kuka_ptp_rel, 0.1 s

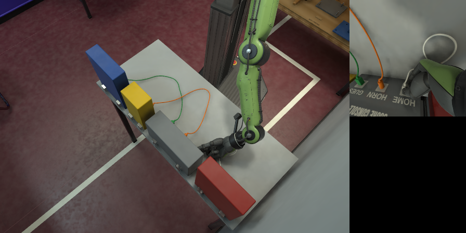R joints 17 47 25 -68 -66, 164 -732 46, -73 -68 -9, 10 1 -99, 0, tips 16 37 124, 16 59 125, 7 45 63, -10 43 56. Torso joints 788. Camera 292 -1042 1029, -27 34 -90, 82 57 -3

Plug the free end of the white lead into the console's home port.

PTP_REL {A1 0.07, A2 0.00, A3 -0.14, A4 0.10, A5 -0.04}
GRIP(0.0)
